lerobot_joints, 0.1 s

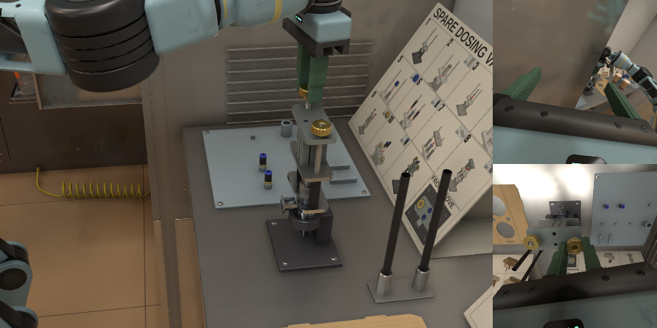R joints 116 48 -88 72 -88 99 -155, 571 -383 255, -1 -1 -100, 1 100 -1, 25. L joints 64 117 -4 142 -40 17 1, 333 212 546, 70 -70 -14, -70 -71 7, 110. Torso joints 467. Base. Camera 210 -1063 646, 30 77 -56, 93 -35 2
{"right_j1.pos": 116.2, "right_j2.pos": 48.1, "right_j3.pos": -87.9, "right_j4.pos": 72.2, "right_j5.pos": -87.6, "right_j6.pos": 99.3, "right_j7.pos": -155.3, "right_grip.pos": 23, "left_j1.pos": 64.3, "left_j2.pos": 116.8, "left_j3.pos": -4.4, "left_j4.pos": 142.4, "left_j5.pos": -40.2, "left_j6.pos": 17.0, "left_j7.pos": 0.9, "left_grip.pos": 100, "t1.pos": 467.4, "forward.pos": 0.0, "left.pos": 0.0, "turn_left.pos": 0.0}

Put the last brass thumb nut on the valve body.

{"right_j1.pos": 115.6, "right_j2.pos": 48.3, "right_j3.pos": -88.0, "right_j4.pos": 72.5, "right_j5.pos": -87.8, "right_j6.pos": 98.7, "right_j7.pos": -155.2, "right_grip.pos": 0, "left_j1.pos": 64.3, "left_j2.pos": 116.8, "left_j3.pos": -4.5, "left_j4.pos": 142.4, "left_j5.pos": -40.2, "left_j6.pos": 17.0, "left_j7.pos": 0.9, "left_grip.pos": 100, "t1.pos": 467.4, "forward.pos": 0.0, "left.pos": 0.1, "turn_left.pos": 0.0}
